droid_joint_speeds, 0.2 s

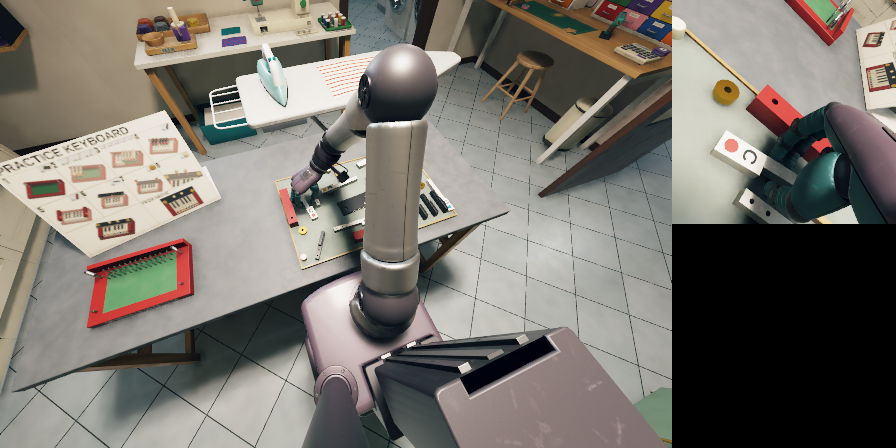R joints 15 36 10 103 -141 -58 51, 464 68 32, -1 4 -100, -13 99 4, 21, tips 15 29 124, 23 64 125, 6 65 125, -10 40 66, -22 39 60. Torso joints 578. Base. Head -20 60. Camera 5 130 667, 47 -17 -87, -35 -94 0

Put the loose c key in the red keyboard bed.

[-0.05, 0.06, -0.01, -0.12, -0.01, -0.03, 0.06, 0.78, 0.000, 0.000, 0.000, 0.000, 0.000, 0.000, 0.000, 0.000, 0.000, 0.000, 0.000, 0.000, 0.000, 0.000, 0.000, 0.000, 0.000, 0.000, 0.00, 0.00, 0.00]
